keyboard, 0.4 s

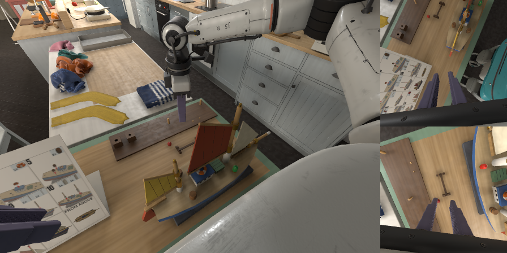R -30 381 413, 0 100 0, 12 0 -99, 32. L -215 258 50, 13 96 25, 89 0 -45, 24. Base. Head -32 47. Camera 577, 0 73 68, 100 0 0

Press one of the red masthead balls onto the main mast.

R> a41 f66 w5 e4
